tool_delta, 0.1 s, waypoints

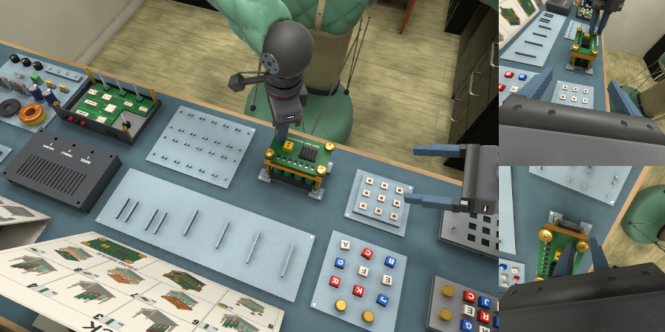R 55 603 454, 1 100 0, -18 0 98, 28. L 293 562 319, -85 41 34, 37 0 93, 96. Base. Camera 698, -1 86 52, 100 1 0

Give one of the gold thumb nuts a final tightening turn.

R500500494500500475500 L500500500500499500500 B500500500
